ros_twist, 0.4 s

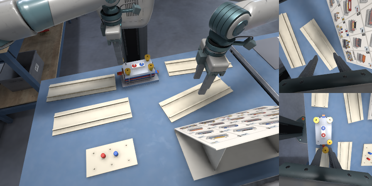R 377 -9 168, 1 0 -100, 100 7 1, 26. L 497 312 129, 0 0 -100, 100 2 0, 68. Base. Camera 861 98 603, -57 -4 -82, 0 100 -5

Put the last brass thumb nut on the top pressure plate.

right_twist: {linear: {x: -0.078, y: 0.015, z: -0.062}, angular: {x: 0.01, y: -0.01, z: 0.45}}
right_gripper: {position: 0.016}
left_twist: {linear: {x: 0.000, y: 0.000, z: 0.000}, angular: {x: 0.00, y: 0.00, z: 0.00}}
left_gripper: {position: 0.068}
cmd_vel: {linear: {x: 0.000, y: 0.000}, angular: {z: 0.000}}
